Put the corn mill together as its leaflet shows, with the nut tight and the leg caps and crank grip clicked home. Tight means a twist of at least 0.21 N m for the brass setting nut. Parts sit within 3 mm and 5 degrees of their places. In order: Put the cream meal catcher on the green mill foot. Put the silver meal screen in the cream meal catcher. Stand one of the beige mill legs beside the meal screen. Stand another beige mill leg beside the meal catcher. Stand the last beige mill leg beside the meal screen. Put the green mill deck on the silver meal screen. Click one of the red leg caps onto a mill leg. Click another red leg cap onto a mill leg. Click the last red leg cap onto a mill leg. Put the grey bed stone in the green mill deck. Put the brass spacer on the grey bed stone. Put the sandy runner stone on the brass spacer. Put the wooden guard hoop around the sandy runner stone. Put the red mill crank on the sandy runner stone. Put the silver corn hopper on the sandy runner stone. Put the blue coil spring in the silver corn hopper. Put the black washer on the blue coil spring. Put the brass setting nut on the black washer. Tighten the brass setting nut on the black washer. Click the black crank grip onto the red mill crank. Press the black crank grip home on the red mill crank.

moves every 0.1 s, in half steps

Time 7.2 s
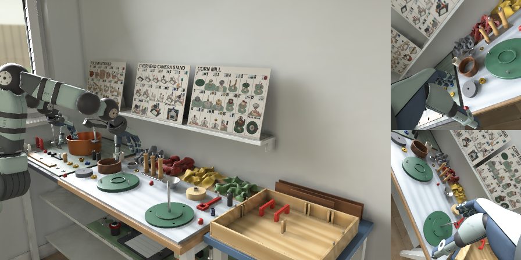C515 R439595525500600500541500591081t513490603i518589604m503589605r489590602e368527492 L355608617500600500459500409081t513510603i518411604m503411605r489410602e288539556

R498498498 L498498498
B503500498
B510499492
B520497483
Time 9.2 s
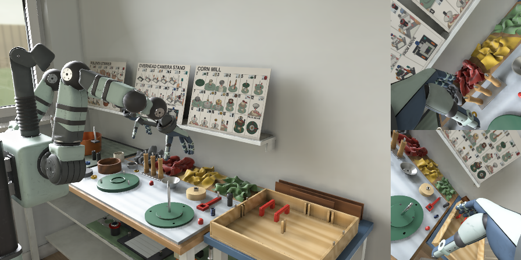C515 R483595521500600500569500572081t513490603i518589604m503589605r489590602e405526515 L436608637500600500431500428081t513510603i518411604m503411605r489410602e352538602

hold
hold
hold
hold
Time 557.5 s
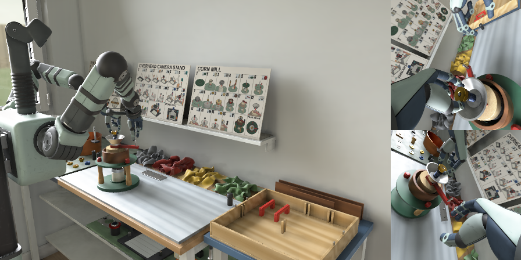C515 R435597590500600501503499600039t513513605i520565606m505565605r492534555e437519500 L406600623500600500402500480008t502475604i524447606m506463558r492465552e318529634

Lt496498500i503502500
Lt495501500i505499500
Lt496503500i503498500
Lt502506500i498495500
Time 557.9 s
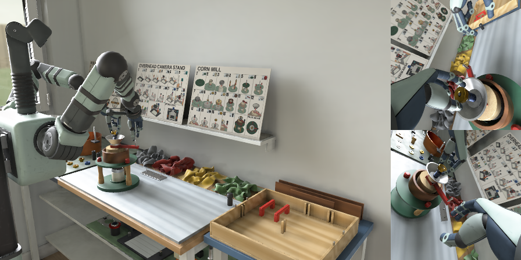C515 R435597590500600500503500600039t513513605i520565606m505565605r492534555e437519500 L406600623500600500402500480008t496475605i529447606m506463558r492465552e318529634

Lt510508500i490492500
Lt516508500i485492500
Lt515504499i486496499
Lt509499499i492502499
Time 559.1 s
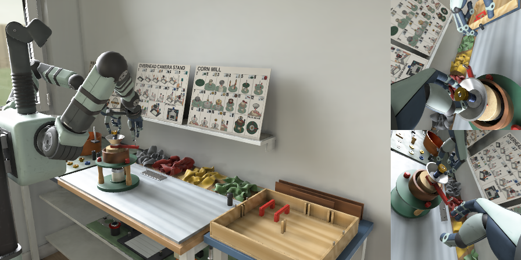C515 R435597590500600501503499600039t513513605i520565606m505565605r492534555e437519500 L407600623500600500402500480013t508479605i518444606m506463558r492465552e318529634

Lt496486498i504513497
Lt497485498i502514497
Li500514497
Lt496497500i503504500
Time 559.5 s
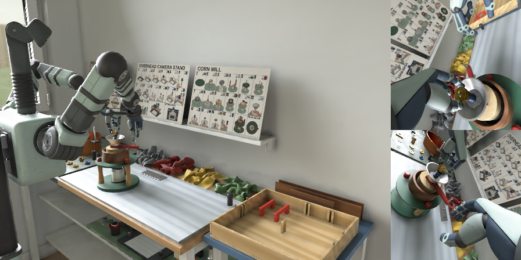C515 R435597590500600501503499600039t513513605i520565606m505565605r492534555e437519500 L406600623500600500402500480006t500474604i525448606m506463558r492465552e318529634

Lt495501500i504500500
Lt496502500i504498500
L498500498t500504500i501496499
Lt507507500i493493499
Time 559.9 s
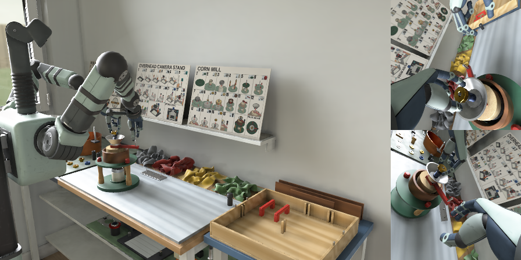C515 R435597590500600500503500600039t513513605i520565606m505565605r492534555e437519500 L406600623500600500402500480009t497476604i528446606m506463558r492465552e318529634

Lt514508500i486492500
Lt516507500i484494500
Lt512501499i490499500
Lt506494499i496507499
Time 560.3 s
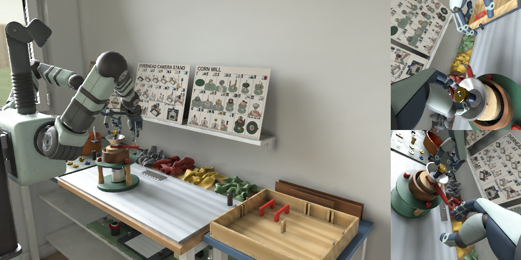C515 R435597590500600500503500600039t513513605i520565606m505565605r492534555e437519500 L406600623500600500402500480019t513482604i512439606m506463558r492465552e318529634

Lt502488498i501512498
Lt500488498i501513498
Lt498490498
Lt497490498i502511498
Lt496489498i504512497
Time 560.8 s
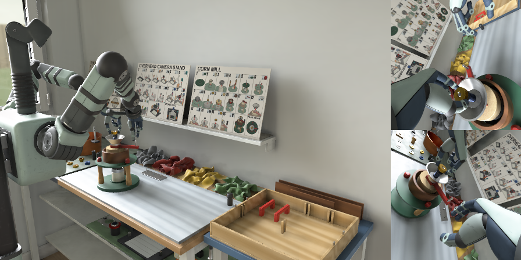C515 R435597590500600501503499600039t513513605i520565606m505565605r492534555e437519500 L407600623500600500402500480013t512479604i513443606m506463558r492465552e318529634

Lt495488498i505512497
Lt495487498i505513497
Lt496486498i505513497
Lt497486498i503514497
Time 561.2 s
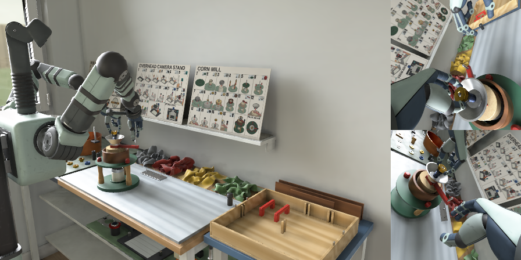C515 R435597590500600501503499600039t513513605i520565606m505565605r492534555e437519500 L406600623500600500402500480010t504477605i522445606m506463558r492465552e318529634

Lt499485498i502514497
Li499513497
Lt495499500i503502500
Lt495502500i504498500
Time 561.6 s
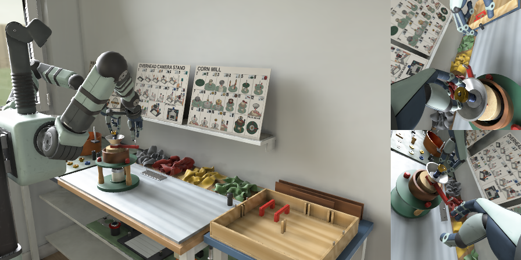C515 R435597590500600500503500600039t513513605i520565606m505565605r492534555e437519500 L406600623500600500402500480006t498474604i527448606m506463558r492465552e318529634

Lt497504500i502497500
Lt504506500i497494500
Lt511508500i489492500
Lt516507500i484493500
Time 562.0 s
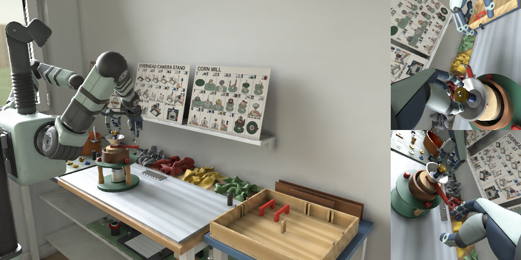C515 R435597590500600500503500600039t513513605i520565606m505565605r492534555e437519500 L406600623500600500402500480016t503480605i522441606m506463558r492465552e318529634

Lt514504499i487497499
Lt508497499i493504499
Lt503491498i499510498
Lt501487498i501513498
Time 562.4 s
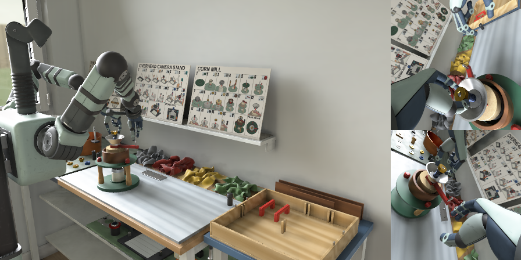C515 R435597590500600500503500600039t513513605i520565606m505565605r492534555e437519500 L407600623500600500402500480014t514480604i512442606m506463558r492465552e318529634

Lt498489498i502512498
hold
Lt497489498i503512497
Lt496489498i504512497
Lt495488498i505513497
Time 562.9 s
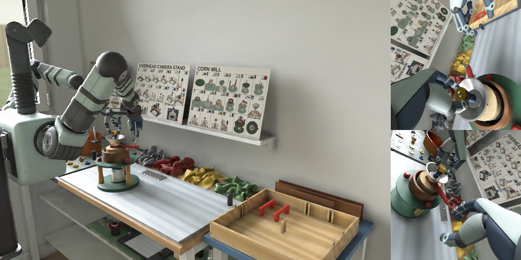C515 R435597590500600501503499600039t513513605i520565606m505565605r492534555e437519500 L407600623500600500402500480014t511479604i514443606m506463558r492465552e318529634

Lt495487498i505513497
Lt496486498i504514497
Lt497485499i502514497
Li500514497
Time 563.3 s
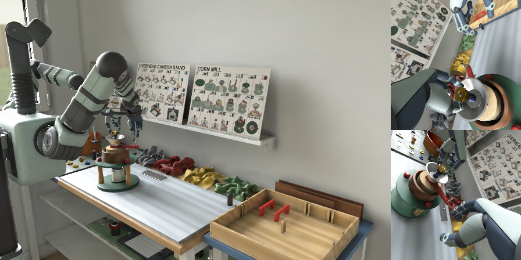C515 R435597590500600501503499600039t513513605i520565606m505565605r492534555e437519500 L406600623500600500402500480009t502476604i524446606m506463558r492465552e318529634

Lt496497500i503503500
Lt495501500i504499500
Lt496502500
Lt501505500i499495500
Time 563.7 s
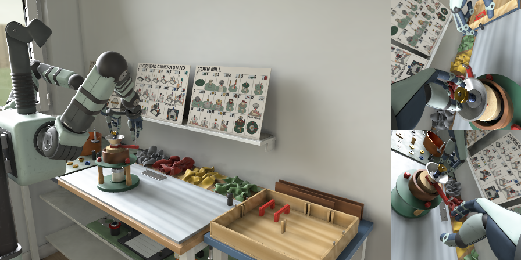C515 R435597590500600500503500600039t513513605i520565606m505565605r492534555e437519500 L406600623500600500402500480007t496475605i528447606m506463558r492465552e318529634

Lt509508500i492493500
Lt515508500i486492500
Lt516506499i486495499
Lt510500499i491501499
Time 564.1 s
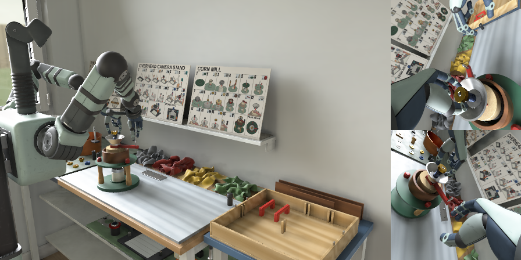C515 R435597590500600500503500600039t513513605i520565606m505565605r492534555e437519500 L406600623500600500402500480019t509482605i516439606m506463558r492465552e318529634

Lt505493499i497508499
Lt501488498i500513498
Lt498489498i501512498
L498500498t498490498i502511498
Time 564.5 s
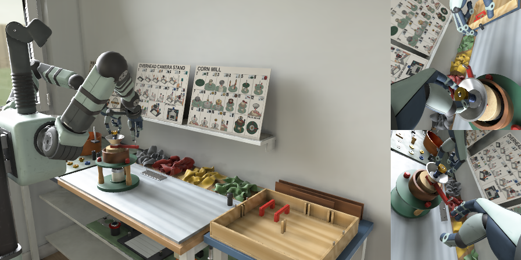C515 R435597590500600501503499600039t513513605i520565606m505565605r492534555e437519500 L407600623500600500402500480014t513479604i512443606m506463558r492465552e318529634

Lt497490498i503511498
Lt497489498i504511497
Lt496488498i505512497
Lt495487498i505513497
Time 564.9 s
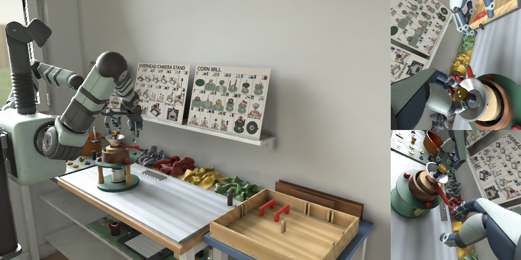C515 R435597590500600501503499600039t513513605i520565606m505565605r492534555e437519500 L407600623500600500402500480013t509479604i517443606m506463558r492465552e318529634

Lt495486498i504513497
Lt497485498i502514497
Li500514497
Lt496497500i503504500
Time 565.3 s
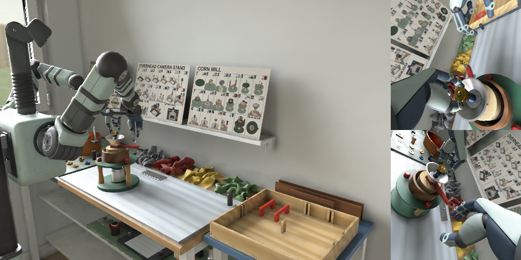C515 R435597590500600501503499600039t513513605i520565606m505565605r492534555e437519500 L406600623500600500402500480006t500474604i525447606m506463558r492465552e318529634

Lt495500500i504501500
Lt495502500i504499500
Lt499503500i502497499
Lt505507500i495493500
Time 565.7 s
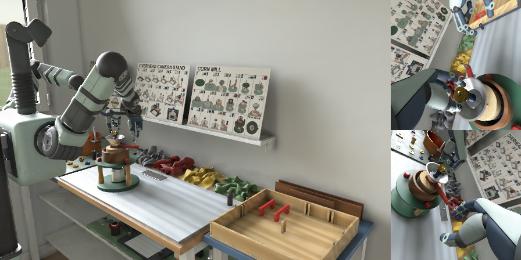C515 R435597590500600500503500600039t513513605i520565606m505565605r492534555e437519500 L406600623500600500402500480009t496476604i528446606m506463558r492465552e318529634

Lt513508500i488492500
Lt516507500i484494500
Lt513502499i488499499
Lt507496499i494505499
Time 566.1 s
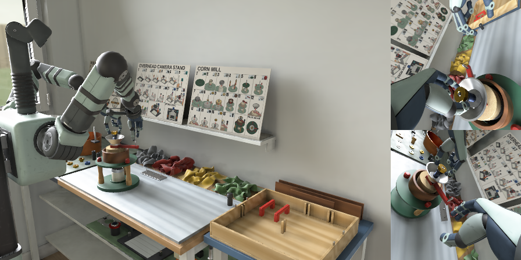C515 R435597590500600500503500600039t513513605i520565606m505565605r492534555e437519500 L406600623500600500402500480018t513482604i512440606m506463558r492465552e318529634

Lt503490498i500511498
Lt501488498i502513498
Lt498490498
Lt497490498i502511498
Lt496490498i503511497
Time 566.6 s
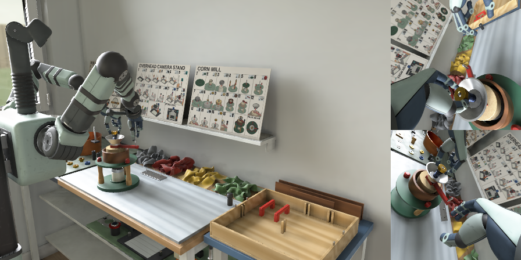C515 R435597590500600500503500600039t513513605i520565606m505565605r492534555e437519500 L407600623500600500402500480013t513479604i513443606m506463558r492465552e318529634

Lt496489498i505512497
Lt495488498i505512497
Lt496487498i505513497
Lt496486498i503514497
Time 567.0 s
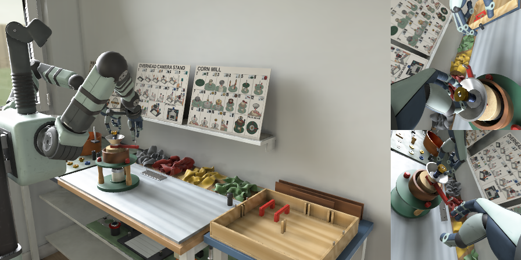C515 R435597590500600501503499600039t513513605i520565606m505565605r492534555e437519500 L406600623500600500402500480011t506478604i520444606m506463558r492465552e318529634

Lt498486499i502514497
Lt500486499
Lt496498500i503502500
Lt495501500i504498500
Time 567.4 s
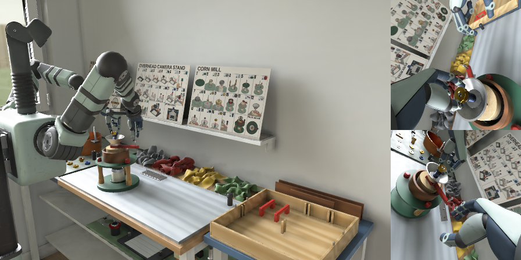C515 R435597590500600501503499600039t513513605i520565606m505565605r492534555e437519500 L406600623500600500402500480005t499473604i526448606m506463558r492465552e318529634

Lt497503500
Lt502506500i498495500
Lt510508500i490492500
Lt516508500i485493500
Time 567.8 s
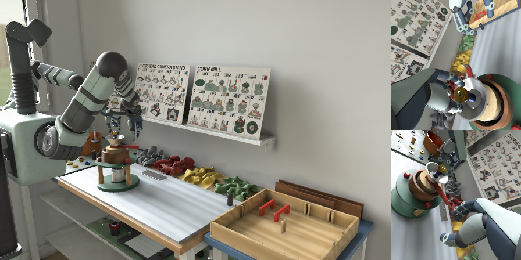C515 R435597590500600500503500600039t513513605i520565606m505565605r492534555e437519500 L406600623500600500402500480013t500478605i525443606m506463558r492465552e318529634

Lt515505500i486496500
Lt509499499i492502499
Lt504492499i498509499
Lt501487498i501513498
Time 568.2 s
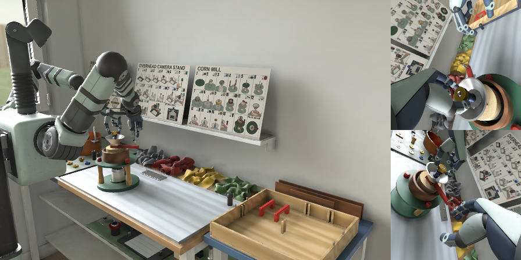C515 R435597590500600500503500600039t513513605i520565606m505565605r492534555e437519500 L406600623500600500402500480016t514481604i512441606m506463558r492465552e318529634

Lt498489498i502512498
hold
Lt497490497i503511497
Lt496489498i504512497
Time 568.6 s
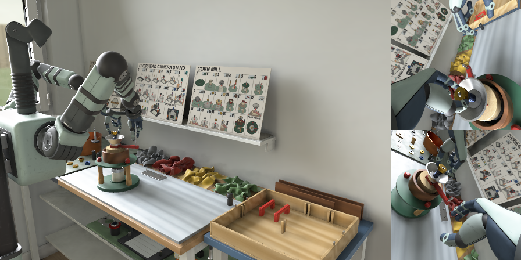C515 R435597590500600501503499600039t513513605i520565606m505565605r492534555e437519500 L406600623500600500402500480013t512479604i514443606m506463558r492465552e318529634

Lt495488498i505512497
Lt495487498i504513497
Lt496486498i503514497
Lt498486498i502514497
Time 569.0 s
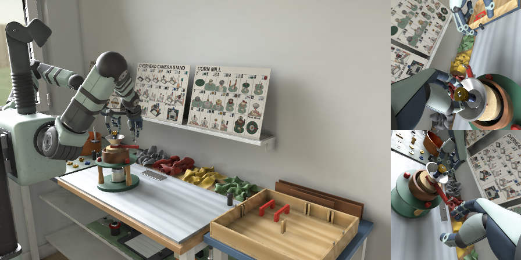C515 R435597590500600501503499600039t513513605i520565606m505565605r492534555e437519500 L406600623500600500402500480010t503477604i522445606m506463558r492465552e318529634

Lt500486499i501514497
Lt496497500i504504500
Lt495500500i504500500
Lt495502500i503498500
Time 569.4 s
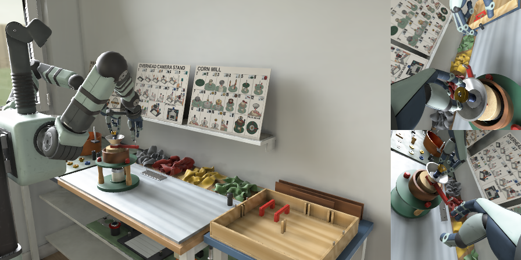C515 R435597590500600500503500600039t513513605i520565606m505565605r492534555e437519500 L406600623500600500402500480007t497475605i528448606m506463558r492465552e318529634

Lt499504500i500496500
Lt507507500i494493500
Lt514508500i486492500
Lt517506499i485494499
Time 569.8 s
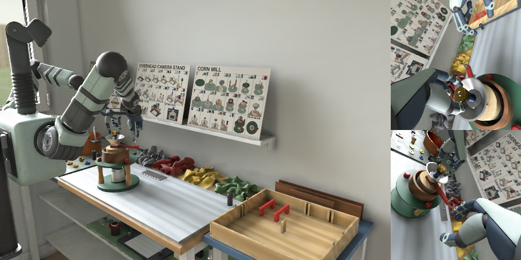C515 R435597590500600500503500600039t513513605i520565606m505565605r492534555e437519500 L406600623500600500402500480017t506481605i520440606m506463558r492465552e318529634

Lt512501499i490499499
Lt506494499i496506499
Lt502489498i500512498
Lt500488498i501513498
Lt497490498
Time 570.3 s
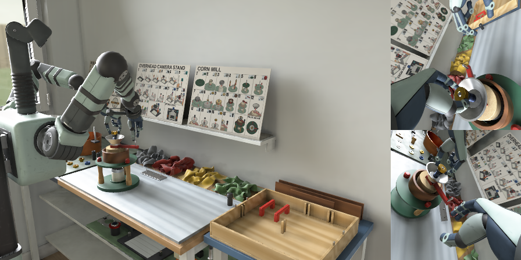C515 R435597590500600500503500600039t513513605i520565606m505565605r492534555e437519500 L407600623500600500402500480014t514479604i513443606m506463558r492465552e318529634

Lt497490498i502511498
Lt496489498i503511497
Lt496488498i505512497
Lt495487498i506513497
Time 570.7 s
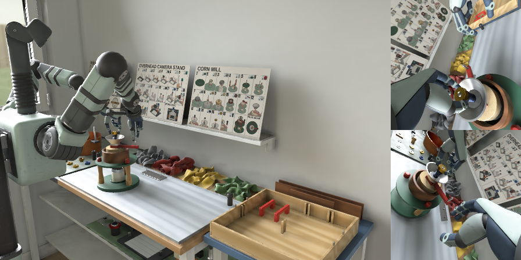C515 R435597590500600501503499600039t513513605i520565606m505565605r492534555e437519500 L407600623500600500402500480013t509479604i516443606m506463558r492465552e318529634

Lt495486498i505513497
Lt497485498i503514497
Lt499486498i501514497
Lt501486499
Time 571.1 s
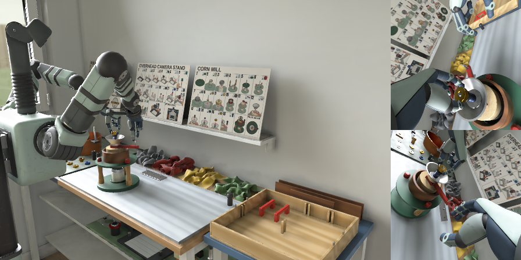C515 R435597590500600501503499600039t513513605i520565606m505565605r492534555e437519500 L406600623500600500402500480007t501474604i526448606m506463558r492465552e318529634

Lt495499500i503501500
Lt494502500i503498500
Lt497504500i502497500
Lt504506500i497494500
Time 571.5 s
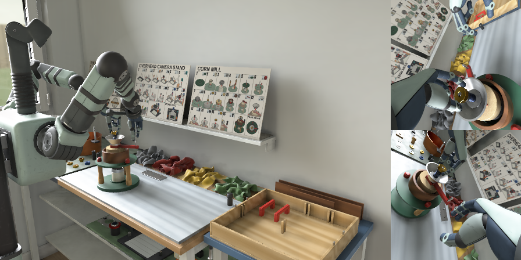C515 R435597590500600500503500600039t513513605i520565606m505565605r492534555e437519500 L406600623500600500402500480009t496476604i529446606m506463558r492465552e318529634

L498500498t512508500i489492500
Lt516507500i484493500
Lt514504499i487497499
Lt508497499i493504499
